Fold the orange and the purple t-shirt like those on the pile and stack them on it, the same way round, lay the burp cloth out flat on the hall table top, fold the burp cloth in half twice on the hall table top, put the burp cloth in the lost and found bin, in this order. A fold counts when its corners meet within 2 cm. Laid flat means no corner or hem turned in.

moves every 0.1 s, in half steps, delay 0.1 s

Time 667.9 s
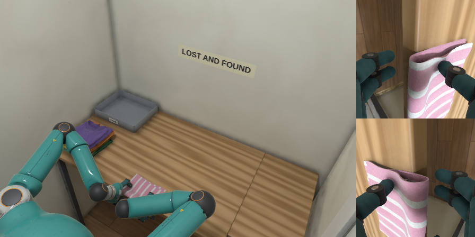C540 R473779425534576555460564435052t500462646i512532646m488532646e521705378 L445779442533577554541436565053t500537646i512467646m488467647e382706465

R495494495i500495500m500496500 L497494495t500499500i500507500
R497494495i500496500m500496500 L497494495t500489499i500506499m500506499
R497494495t500501500i500494500m500493500 L497494495t500497500i500503500m500503500
R497494495t500510499i500495499m500495499 L498496493t500491500i500504500m500510500
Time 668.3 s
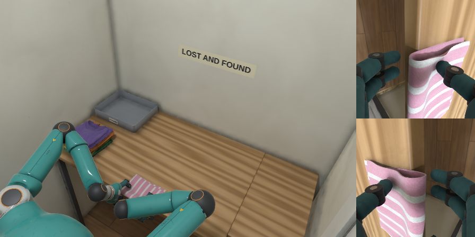C540 R472778423534577555460564435047t500461646i512525646m488525646e521704378 L444778441533577554541437566041t500532645i512474646m488473646e383705465

R497496495t500503500i500498500m500498500 L497496495t500489500i500504500m500504500
Rt500509500i500496501m500496501 Lt500488500i500504500m500505500
Rt500512500m500497501 Lt500495500i500504500m500504500
Ri500496500m500496500 Lt500496500i500504500
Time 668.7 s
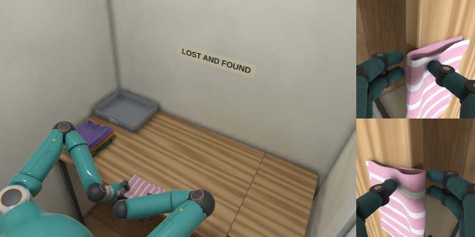C540 R472778423534577555460564435032t500472645i512521647m488521647e520704378 L444777440533577554541436565028t500523646i512478646m488479646e383705465

Rt500507498i500493498m500493498 Lt500492498i500504499m500505499
Rt500517493i500483494m500483494 Lt500481493i500511496m500512496
Rt500502500i500499500m500499500 Lt500496499i500501500m500502500
Rt500510498i500495499m500496499 Lt500491497i500506499m500506499
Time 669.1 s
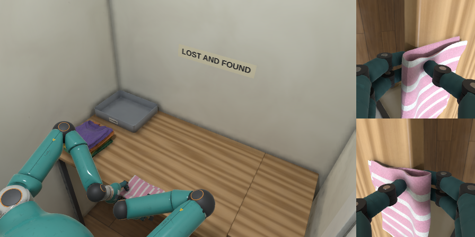C540 R472777423534576555460565435011t500482643i512510644m488510644e520704378 L444776441533577555541436565012t500516644i512486644m488488644e383705465

Rt500498503i500509503m500508503 Lt500504502i500496502m500494502
Lt500504502
Rt500497503 Lt500504502
Lt500503502i500498501
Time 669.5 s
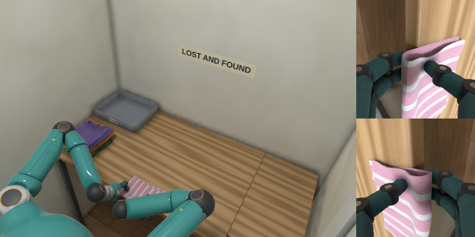C540 R472777422534576555460565435021t500479646i512518647m488517646e520704378 L444777440533577554541436565021t500521646i512482646m488482646e383705465

Ri500501500
hold
Rt500501499 Lt500499500
R500504500 L500502500
R499500498t500502499m500501500 L500498498i500499500m500499500
Rt500493499i500509500m500509500 L500498498t500508499i500491500m500491500
Rt500483499i500516500m500517500 Lt500517498i500484500m500484500
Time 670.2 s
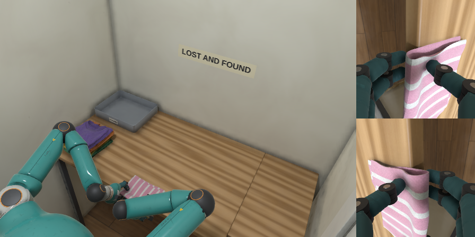C540 R472777422534576555460564435023t500478646i512519647m488519646e520704379 L444776440533577554541436566024t500522647i512481647m488481646e383705465

Rt500482499
R500500500t500491500m500509500 Lt500507499
Rt500499500
Rt500502500 Lt500498501
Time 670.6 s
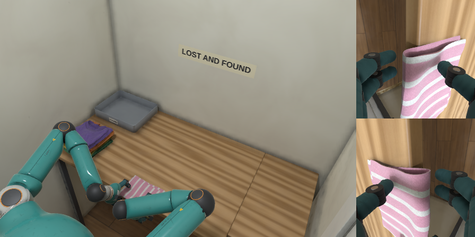C540 R472777422534577555460564435055t500462645i512534647m488534647e520704379 L444776440533577554541437566054t500537645i512466647m488466646e383705465

Rt500502500
hold
R504500507 L503500505500500498500
R508502516500502500500 L507502514
R510506519 L508506516
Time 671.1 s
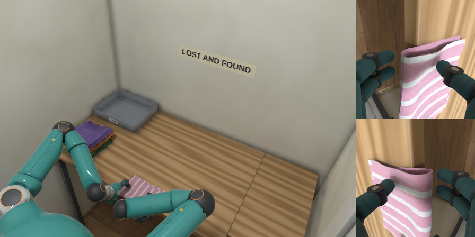C540 R473777424534577555460564435053t500464645i512534647m488534647e520704378 L445777441533577554541436565053t500535646i512466647m488466646e382705465

R505510512 L508510510
R503512505 L503512503
R501512502 L502512500
R501508502 L500508500
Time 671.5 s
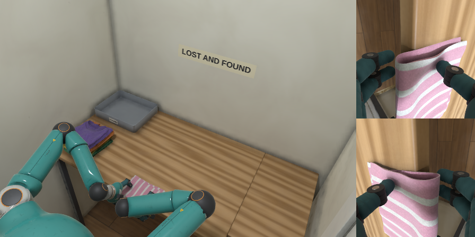C540 R474779426534577554459564435053t500464645i512534647m488534647e521705378 L446779443533577554540436565053t500536646i512466647m488466646e382707466

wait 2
Lt500499499
hold
Rt500502500
R500504500
L500504500
R500506500 L500506500t500498500
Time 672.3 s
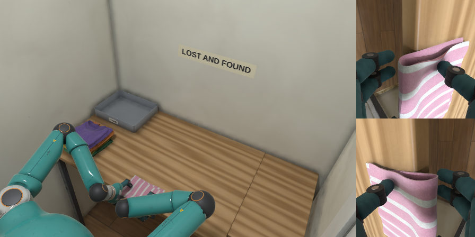C540 R474780426534576555460565435054t500464645i512534647m488534647e521706379 L446779442534577555540436565054t500537645i512466647m488466646e382707466

hold
R500504500498500501500
Rt500503500
R502506500 Lt500497500
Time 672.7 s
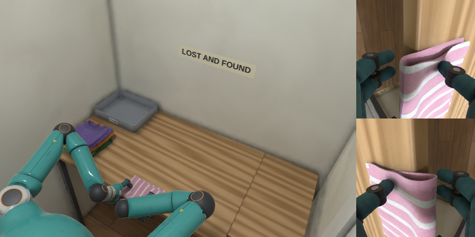C540 R473780426534576555460565435054t500463645i512534647m488534647e521706379 L446779442534577555540436565054t500537645i512466647m488466646e383708466

L500506502t500496500
hold
Rt500504500 Lt500496501
hold
Lt500495500
L501506502t500495500
hold
Rt500505500 Lt500495500
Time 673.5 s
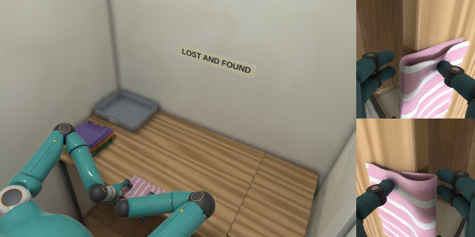C540 R474780426534576555460565435054t500464645i512534647m488534647e521706378 L446779443534576555540435565053t500536646i512466647m488466646e383708466

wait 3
R500506500
hold
hold
Rt500505500 Lt500495499
hold
hold
Rt500505500
hold
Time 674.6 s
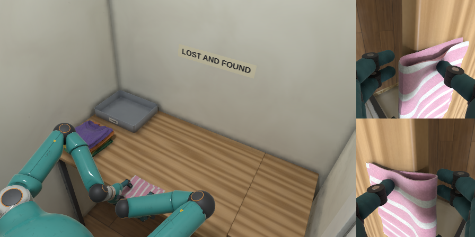C540 R474780426534576555460565436053t500464646i512534647m488534647e521706379 L446779443534576555540435565053t500536645i512466647m488466646e383708466

Lt500495500
hold
Rt500506500
hold
hold
hold
Rt500505499
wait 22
Lt500494500
Rt500506499
hold
hold
hold
hold
Rt500505499 Lt500495499
hold
hold
hold
hold
R499504496t500504500i500498500m500498500 L497506497t500496500i500502500m500502500
R498502493i500497500m500497500 L496504493t500495500i500503500
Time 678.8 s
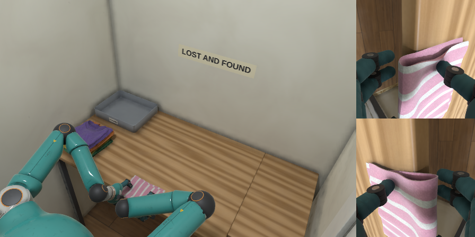C540 R474780426534576555460565436053t500464645i512534647m488534647e521706379 L446779443534576555540435565053t500535645i512466647m488466646e383708466

R496502493t500514497i500490498m500490498 L496502493t500485497i500510498m500510498
R496500493t500500501i500493500m500493500 L498500493t500499500i500507500m500507500
R496498493t500498500 L498500493t500501500
R497498495i500493501m500494501 L496500493i500506501m500506501
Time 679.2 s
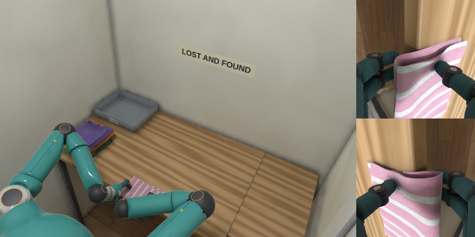C540 R473779424534576555460564435044t500465645i512527646m488527646e521705379 L445779441534577555540436565044t500534645i512473646m488473646e383708465

R497494495i500496500m500496500 L496496493i500504500m500504500
R496494493i500495500m500495500 L498494493i500505500m500505500
R495494495t500501500i500498500m500498500 L497494495i500505500m500505500
R497496497t500514497i500490497m500491497 L499494498t500494499i500504499m500503499
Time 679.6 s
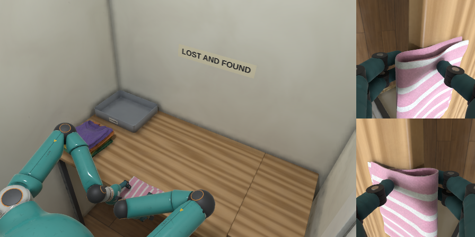C540 R472778423534577554459564435042t500463645i512522647m488522646e520705379 L444778440534577554540436565042t500536646i512477647m488477646e383707465

Rt500503500i500497500m500497500 L498496500t500483497i500510497m500510497
R500498500t500508501 Lt500494500i500501500m500501500
Rt500507501m500502501 Lt500491501
R502500500t500513497i500491497m500492497 Lt500494499i500504499m500504499
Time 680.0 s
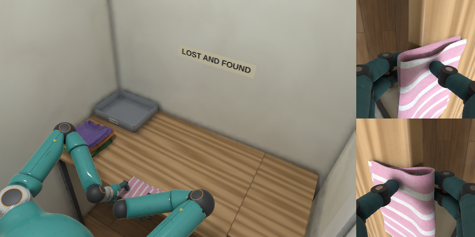C540 R472777423534577554459564435029t500472645i512518646m488518646e520704379 L444777440534577554540436565025t500526644i512484645m488484645e383707465

Rt500523491i500480493m500480493 Lt500481493i500515495m500515495
Rt500526488i500476490m500476491 Lt500472487i500523491m500523491
Rt500519492i500484494m500484494 Lt500500501i500498502m500497502
Rt500511497i500491498m500491498 Lt500496500i500499501m500499501
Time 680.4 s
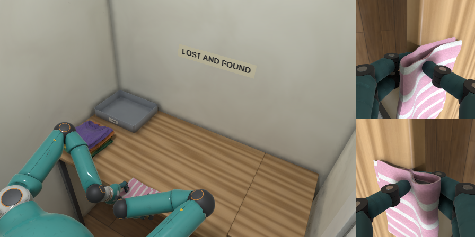C540 R472777423534577555459564435002t500486641i512505642m488505642e520704379 L444776440534576555540435565004t500515642i512494642m488494642e383706465

Rt500506499i500496500m500496500 Lt500497500i500498501m500498501
Rt500502501i500499501m500499501 Lt500495499i500502499m500502499
Rt500500501i500501501m500501501 Lt500496500i500501500m500501500
Rt500499501i500501501m500501501 Lt500498501i500499501m500499501
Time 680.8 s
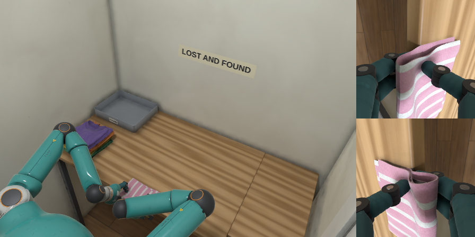C540 R472777423534577555459564435005t500484643i512506644m488506644e520704379 L444776440534576555540435565007t500516643i512491644m488491644e383706465

Rt500499501 Lt500500501i500498501m500498501
Rt500499501m500501501
Rt500498501i500501501m500501501 Lt500501501i500499501m500499501
Rt500498501m500501501 Li500499501m500499501
Ri500501501 Lt500502501i500498501m500499501
Rt500498501m500501500
Ri500501500 Lt500501501m500499500
hold
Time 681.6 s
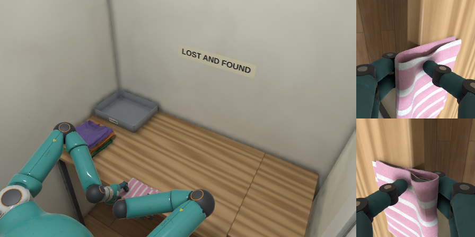C540 R472777423534577554459564435011t500480645i512509646m488509646e520704379 L444777439534577555540436565014t500519645i512488646m488488646e383706465

Ri500501500
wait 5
R497504495 L500506500
R496504491t500502500i500498500m500499500 L499506498t500498500i500501500m500501500
R496502491t500512496i500491497m500492497 L499504496t500488496i500508497m500508497
R497498495t500520492i500486494m500486494 L499502496t500477490i500516493m500516493
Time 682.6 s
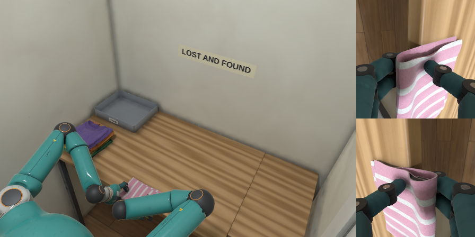C540 R471777422534577555459564435009t500480645i512506646m488507645e520704379 L444777439534576555540436565012t500518645i512490646m488490645e384706465

R497494497t500520492i500487494 L499500496t500473487i500518491m500518491
R499494498t500518493i500490495m500490495 L497498495t500476488i500515493m500516493
R500494498t500518492i500489495m500489495 L497498497t500476488i500516493m500515493
R500494500t500519491i500488494 L499498498t500476487i500515492m500515493
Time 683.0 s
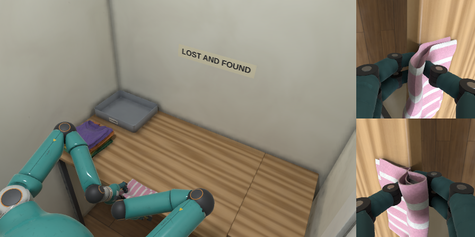C540 R471776421534577554459564435001t500485644i512503644m488503644e520703379 L444775439534576555540435565000t500513643i512497643m488497643e384705465

R500494502t500519491i500487494m500487494 L498500500t500475486i500515492m500514493
Rt500520490i500486493 L498500500t500474486i500515492m500514493
Rt500521490m500486493
Rt500522489i500485492m500485492 Lm500515493
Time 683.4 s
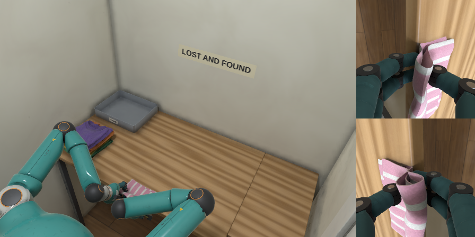C540 R471775421534577554459564435000t500485644i512503644m488503644e520702379 L443774438534577555540436565000t500512643i512497643m488497643e383705465

hold
Rt500524488i500484492m500484492 Li500516492m500515492
Rt500524487i500484491
Rt500525487i500483491m500483491
Rt500526486i500482490m500482490 Lt500474485m500515492
hold
Rt500527485i500481489m500481490
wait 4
R500490498 L498494500
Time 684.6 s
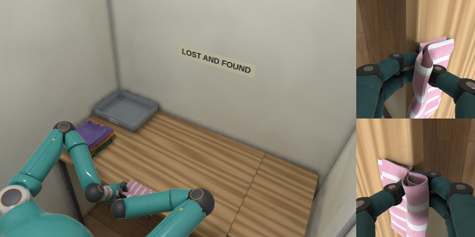C540 R471775421534577554459564435000t500486644i512502644m488502644e520702379 L443774438534577555540436565000t500512643i512497643m488497643e383705465

R500480498 L498484501
R500470500 L498472501e491472496
R502462500 L498460501
R503454503 L501450504
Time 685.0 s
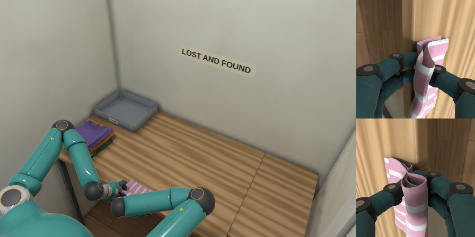C540 R471771421534577554459564435000t500486644i512502644m488502644e520700377 L443771438534577554541436565000t500512643i512497643m488497643e382702465

R504448507500502500500 L503448511
R507448514 L504450517500502500500
R506448518500502500500 L505450522
R506450520e498466481 L503452523e466468496
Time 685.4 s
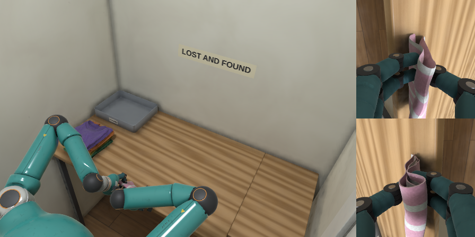C540 R471760423534577554459564435000t500486644i512502644m488502644e521693373 L444760440534577554541436565000t500512643i512497643m488497643e377695464

R507452522502502500500 L502452527501502502500
R508454527502504500500 L507452532
R509458529 L510456537500502500500
R509460533500504500500 L511460540500504500500
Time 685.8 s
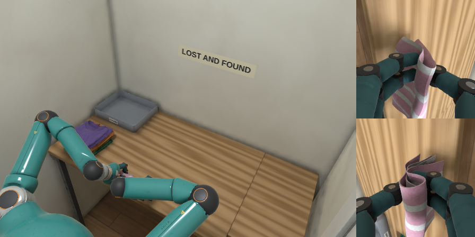C540 R473748429535577554457564436000t500486644i512502644m488502644e520686370 L446748447534577554543436564000t500512643i512497643m488497643e368688463

R510462535 L512462542
R512464536501504502500 L514464543502502500500
R511466538501504502500 L516466543502502500500e483488496
R512466542500504500500 L516468545501504502500
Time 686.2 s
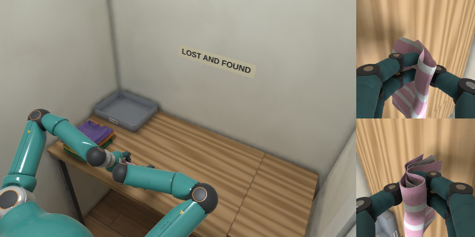C540 R475740436535577553455564438000t500486644i512502644m488502644e519684370 L449740455535577553544436563000t500512643i512497643m488497643e363687462

R512466544502504500500 L515468549
R512470544502504500500 L515472547502502500500
R514474545 L517474547502504500500
R514478545502504500500e487494511 L516476551
